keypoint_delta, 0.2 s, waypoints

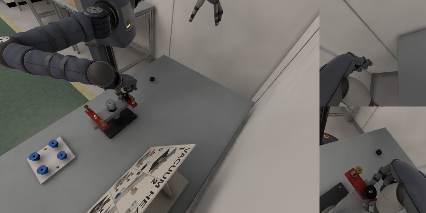R -137 470 433, 1 100 0, 34 0 94, 19, tips 14 24 125, 17 70 126, 6 45 69, -10 42 62, -21 41 56. L 209 274 717, 0 100 0, -97 0 23, 96, tips 15 12 123, 21 -106 124, 4 -106 125, -13 -107 122, -28 -104 102. Base. Camera 587, 2 78 62, 100 -3 0

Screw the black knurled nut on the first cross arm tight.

R501500500501500506497500494t485506500i514494500m500499499r500500500l500500500 L500500500 B500500500
